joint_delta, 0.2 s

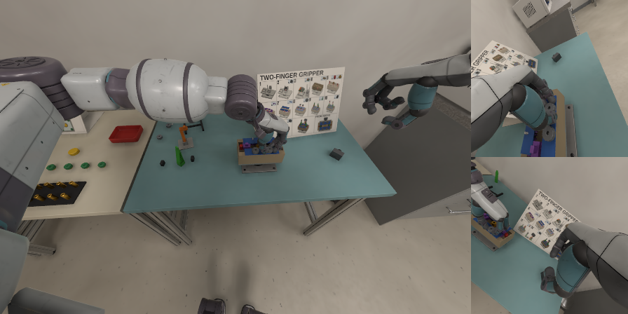R joints 124 77 -84 125 84 -67 25, 614 -296 301, 1 0 -100, 90 43 0, 13, tips 24 34 133, 26 82 135, 9 54 93. L joints 112 41 -94 121 64 -54 35, 616 -36 129, 1 0 -100, -60 80 -1, 17, tips 23 -39 152, 33 -76 154, 9 -76 154. Torso joints 459. Base. Head 11 51. Camera 202 16 562, 62 12 -77, 18 -98 0

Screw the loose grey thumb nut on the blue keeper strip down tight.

R501499500500500499500501t500500500i499501500m500500500 L552500444451695597227484t501478493i498511496m499513495 T499 B500500500
